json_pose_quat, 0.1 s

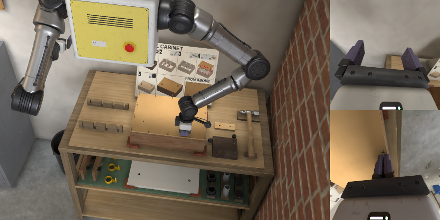R -38 -303 151, 0 0 -100, -100 0 0, 2. L 249 342 392, 97 5 -22, 3 -100 -8, 94. Base. Camera -1106 -267 1416, 69 4 -73, 11 -99 5
{"right": {"position": [-0.038, -0.303, 0.151], "rotation": [0.003, 0.708, -0.706, 0.000], "gripper": 0.002}, "left": {"position": [0.249, 0.342, 0.392], "rotation": [0.041, -0.780, 0.014, -0.624], "gripper": 0.094}, "base": [0.000, 0.000, 0.000]}

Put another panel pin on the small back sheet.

{"right": {"position": [-0.037, -0.304, 0.144], "rotation": [0.001, 0.709, -0.706, 0.000], "gripper": 0.000}}
